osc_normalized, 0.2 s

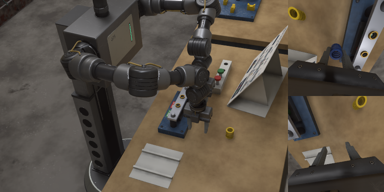R 561 -150 130, 0 1 -100, 100 8 0, 60. L 502 47 116, 1 0 -100, -100 1 -1, 35. Base. Camera 967 -1171 1304, -41 63 -66, 88 47 -10

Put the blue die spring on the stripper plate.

[0.000, 0.000, 0.000, 0.000, 0.000, 0.000, -0.09, -0.234, -0.014, 0.144, 0.002, 0.001, 0.049, 1.00, 0.000, 0.000, 0.000]
